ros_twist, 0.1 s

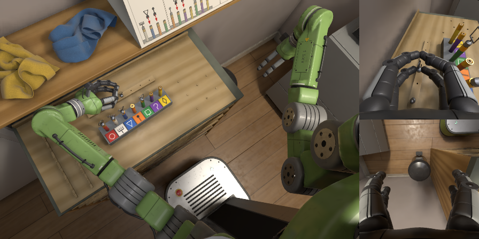R 389 -470 75, 0 0 -100, 0 100 0, 126, tips 18 -74 147, 18 74 147, -18 74 147, -18 -74 147. L 623 150 105, 20 -82 -53, -97 -23 -1, 0, tips 18 6 145, 18 -5 145, -18 -12 147, -18 12 146. Base. Camera 252 188 894, 18 -21 -96, -56 -82 8

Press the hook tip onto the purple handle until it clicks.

right_twist: {linear: {x: 0.000, y: 0.000, z: 0.000}, angular: {x: 0.00, y: 0.00, z: 0.00}}
right_gripper: {position: 0.126}
right_thumb: {thumb_x: 0.000, thumb_y: 0.000, thumb_z: 0.000}
right_index: {index_x: 0.000, index_y: 0.000, index_z: 0.000}
right_middle: {middle_x: 0.000, middle_y: 0.000, middle_z: 0.000}
right_ring: {ring_x: 0.000, ring_y: 0.000, ring_z: 0.000}
left_twist: {linear: {x: -0.055, y: -0.163, z: 0.179}, angular: {x: -0.28, y: -0.14, z: 0.36}}
left_gripper: {position: 0.000}
left_thumb: {thumb_x: 0.000, thumb_y: 0.000, thumb_z: 0.000}
left_index: {index_x: 0.000, index_y: 0.000, index_z: 0.000}
left_middle: {middle_x: 0.000, middle_y: 0.000, middle_z: 0.000}
left_ring: {ring_x: 0.000, ring_y: 0.000, ring_z: 0.000}
cmd_vel: {linear: {x: 0.000, y: 0.000}, angular: {z: 0.00}}
